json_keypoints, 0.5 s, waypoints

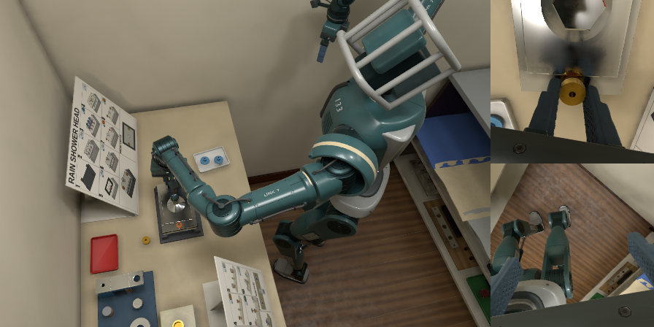R 249 -251 348, 0 0 -100, 0 -100 0, 110. L 522 335 85, 1 0 -100, 86 50 1, 25. Base. Camera 90 778 1195, 19 -48 -85, -89 -46 6
{"right": {"points": [249.3, -250.9, 467.6, 249.3, -185.9, 347.6, 249.3, -315.9, 347.6]}, "left": {"points": [521.0, 335.6, 205.0, 541.8, 346.6, 85.2, 503.0, 324.1, 84.8]}, "base": [0.0, 0.0, 0.000]}

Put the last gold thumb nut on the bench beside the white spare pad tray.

{"right": {"points": [249.3, -250.9, 467.4, 249.2, -185.9, 347.3, 249.2, -315.9, 347.4]}, "left": {"points": [521.6, 336.5, 208.3, 535.3, 348.7, 88.3, 509.1, 322.7, 88.3]}, "base": [-0.1, 0.0, 0.000]}
